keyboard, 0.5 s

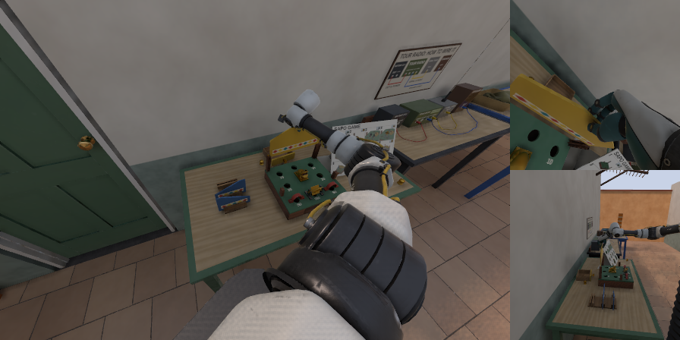R 212 464 727, 34 93 12, -29 -2 96, 0, tips 15 40 124, 29 54 124, 4 56 125, -10 40 61, -20 38 55. Base. Head -46 46. Camera 784, 0 72 69, 100 0 0

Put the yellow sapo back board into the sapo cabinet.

> d5 f9 w1 k1 j2
